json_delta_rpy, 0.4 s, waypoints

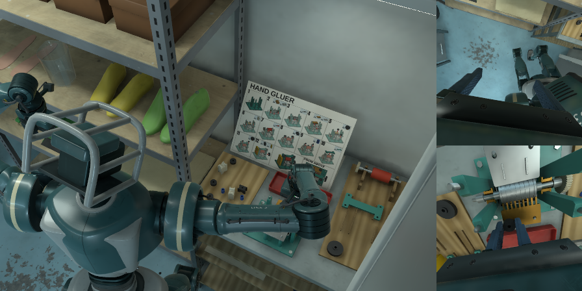R 297 -528 91, 2 -1 -100, 32 95 -1, 25. L 229 221 432, 0 0 -100, -34 -94 0, 110. Base. Camera -501 -402 1421, 61 10 -79, 14 -99 -2

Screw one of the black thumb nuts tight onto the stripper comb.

{"right": {"position": {"x": 0.1, "y": -0.5, "z": 0.9}, "rotation": {"roll": 0.0, "pitch": 0.1, "yaw": -37.2}, "grip": 0.20}, "left": {"rotation": {"roll": 0.2, "pitch": -0.4, "yaw": 0.3}}, "base": {"forward": -0.1, "left": -0.2, "turn_left": 0.0}}
